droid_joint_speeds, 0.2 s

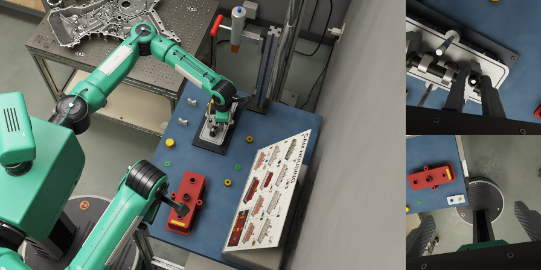R joints 126 15 -80 79 -57 114 -107, 501 -18 524, 0 0 -100, 0 -100 0, 110. L joints 82 80 -84 101 88 -88 37, 513 531 109, 0 -1 -100, 29 -96 1, 21. Torso joints 634. Base. Camera 747 -351 1672, -16 45 -88, 94 34 1

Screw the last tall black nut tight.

[0.00, 0.00, 0.00, 0.00, 0.00, 0.00, 0.00, 0.00, -0.09, 0.00, 0.11, 0.01, -0.02, -0.01, 2.03, 0.81, -0.001, 0.000, 0.000, 0.00]
